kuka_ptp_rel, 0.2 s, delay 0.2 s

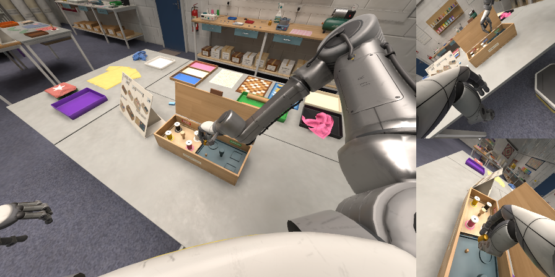R joints 94 52 -129 126 7 -42 115, 546 -88 187, 3 2 -100, 87 49 4, 12, tips 16 36 134, 26 65 135, 7 64 135, -11 47 60. L joints 35 128 -77 134 157 -19 -85, 286 485 233, 0 0 -100, -71 71 0, 42, tips 14 -21 134, 25 -80 135, 7 -80 135, -11 -81 131. Torso joints 832. Base. Head -12 50. Camera 129 -13 726, 62 -13 -77, -20 -98 0

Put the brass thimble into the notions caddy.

R: PTP_REL {A1 -4.37, A2 -1.73, A3 1.01, A4 -3.27, A5 -2.45, A6 -0.55, A7 -0.06}
R: GRIP(0.0)
L: PTP_REL {A1 0.06, A2 -0.05, A3 -0.10, A4 -0.10, A5 0.06, A6 -0.05, A7 -0.10}
L: GRIP(42.4)
